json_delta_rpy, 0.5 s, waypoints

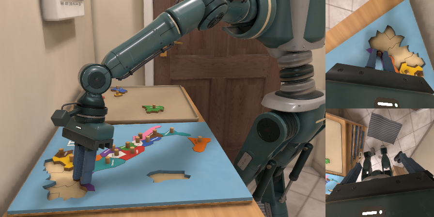R 332 -120 331, 0 0 -100, 0 -100 0, 110. L -56 827 38, -7 24 -97, 97 26 0, 18. Base. Camera -607 1014 375, 77 -55 -32, -59 -81 0

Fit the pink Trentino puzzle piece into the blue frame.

{"right": {"position": {"x": -0.1, "y": 0.1, "z": 0.2}}, "left": {"position": {"x": -0.2, "y": 0.0, "z": 29.1}, "grip": 0.24}, "base": {"forward": -0.1, "left": 0.0, "turn_left": 0.0}}
